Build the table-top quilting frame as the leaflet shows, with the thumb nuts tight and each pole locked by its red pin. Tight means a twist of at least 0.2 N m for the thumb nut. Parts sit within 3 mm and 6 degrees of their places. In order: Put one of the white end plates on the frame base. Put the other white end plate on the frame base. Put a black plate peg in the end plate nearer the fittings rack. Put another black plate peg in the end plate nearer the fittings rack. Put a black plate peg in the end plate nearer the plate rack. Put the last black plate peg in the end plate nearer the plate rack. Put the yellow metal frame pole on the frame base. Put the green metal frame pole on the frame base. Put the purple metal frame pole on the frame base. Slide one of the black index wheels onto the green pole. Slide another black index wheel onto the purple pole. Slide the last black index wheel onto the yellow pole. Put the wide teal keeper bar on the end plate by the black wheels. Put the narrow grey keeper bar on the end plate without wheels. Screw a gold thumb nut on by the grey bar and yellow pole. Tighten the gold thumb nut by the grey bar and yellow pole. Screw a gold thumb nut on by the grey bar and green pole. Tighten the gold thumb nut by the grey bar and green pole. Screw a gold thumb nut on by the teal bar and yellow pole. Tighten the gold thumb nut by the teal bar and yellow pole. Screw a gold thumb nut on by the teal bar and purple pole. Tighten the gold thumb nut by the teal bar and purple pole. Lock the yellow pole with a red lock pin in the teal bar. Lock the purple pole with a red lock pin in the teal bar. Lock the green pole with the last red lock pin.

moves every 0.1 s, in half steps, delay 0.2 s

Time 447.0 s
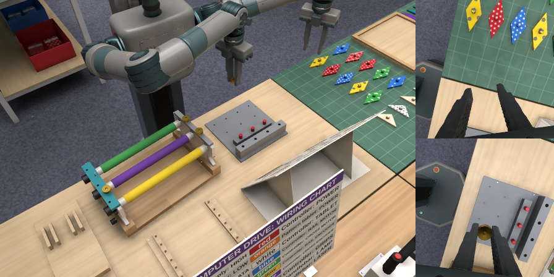C549 R509713499500600500572499431023e446650442 L589712538500600500586500448045e593683613

R412472430499462502500
R412470430499462502500
R410472430499462502500e405516454
R407480429500460500500e400518458
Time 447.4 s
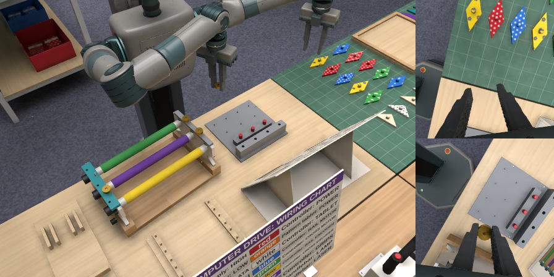C549 R495708487501600500586500449023e431652431 L588712538500600500586500448045e593683613

R407486427500460500500e386502466
R407492427501460502500
R407494427499460502500e386512474
R407496427499460502500e381506481
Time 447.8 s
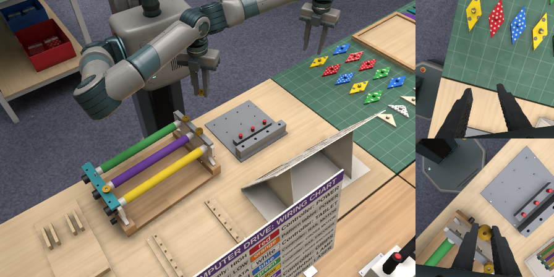C549 R480705475501600500595499470023e414654424 L588712538500600500586500448045e593683613

R407494427500460500500e379508486
R407496427500458500500e376506493
R407498427500458500500e380512498
R406500423499460502500e383516502
